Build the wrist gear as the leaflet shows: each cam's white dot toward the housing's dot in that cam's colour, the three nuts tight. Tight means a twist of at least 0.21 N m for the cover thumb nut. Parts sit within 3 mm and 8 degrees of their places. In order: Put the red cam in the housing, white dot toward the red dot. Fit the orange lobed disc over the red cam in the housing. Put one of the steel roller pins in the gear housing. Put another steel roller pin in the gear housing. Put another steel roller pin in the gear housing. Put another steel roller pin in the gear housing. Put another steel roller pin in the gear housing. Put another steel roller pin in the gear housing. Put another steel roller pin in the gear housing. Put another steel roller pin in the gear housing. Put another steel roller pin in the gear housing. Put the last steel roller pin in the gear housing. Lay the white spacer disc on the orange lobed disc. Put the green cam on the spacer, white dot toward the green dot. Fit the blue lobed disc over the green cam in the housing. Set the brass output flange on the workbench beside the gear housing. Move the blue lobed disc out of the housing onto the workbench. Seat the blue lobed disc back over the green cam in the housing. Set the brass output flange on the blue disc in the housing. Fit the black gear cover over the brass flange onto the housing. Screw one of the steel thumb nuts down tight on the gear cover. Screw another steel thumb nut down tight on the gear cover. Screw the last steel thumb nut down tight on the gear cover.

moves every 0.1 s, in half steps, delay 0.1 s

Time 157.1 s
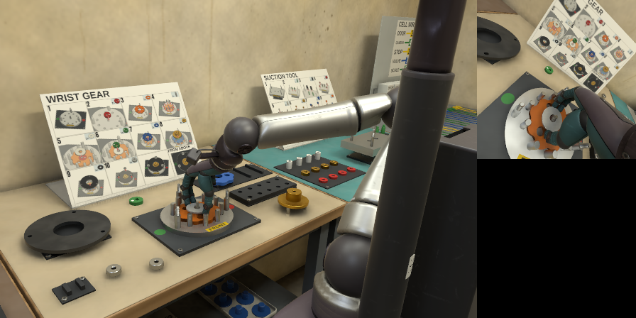C520 R482610471496600501432496573048t516514625i524578626m506577625r490543556l478542551e592544463

Rt499493500i500505500m500506500r500497506l501498505
Rt499494500r500498504l500498504
Rr500498506l501498504
Rm500502500r500499505l500499504
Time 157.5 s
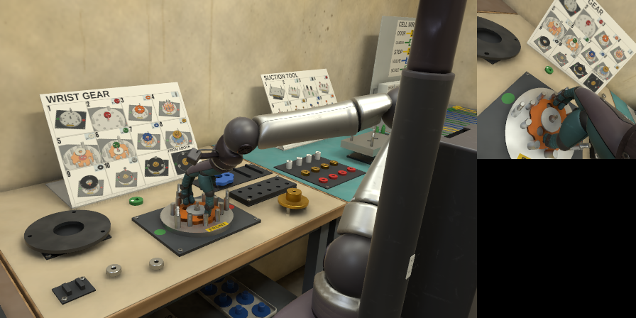C520 R482610471496600501432496573060t516508625i524584626m506582625r490541561l478540554e592544463

R501496501m500503500
R501482501l500501503e504504504
R499462501t499501500l501500502e506504503
R489438506t500503500
